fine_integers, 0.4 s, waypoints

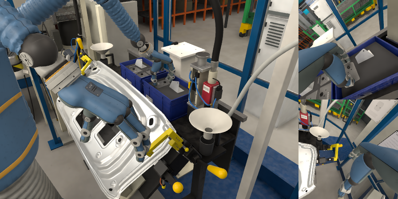R 668 -85 348, 0 0 -100, 100 0 0, 154, tips 26 -17 196, 37 167 199, 7 168 200, -22 168 194. L 685 698 142, 1 1 -100, -70 -71 -1, 79, tips 26 -23 198, 42 -128 200, 11 -128 199, -18 -66 95. Camera 890 -552 811, -19 82 -54, 98 21 -3
66770,-8504,34843,-22187,-22239,45,15360,2632,-1722,19640,3711,16702,19851,696,16783,19960,-2207,16840,19372,68490,69801,14229,-29006,11839,-102,7944,2590,-2251,19823,4156,-12756,19989,1112,-12814,19927,-1816,-6593,9493

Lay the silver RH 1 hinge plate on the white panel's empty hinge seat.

71317,-9008,33903,-21679,-23561,-2032,12641,2660,149,19813,3697,14762,19990,703,14879,19956,-2198,14911,19375,68300,69564,18961,-28937,11809,-129,6448,2695,-3762,19626,4076,-12131,19971,1092,-12281,19850,-1916,-6816,9056
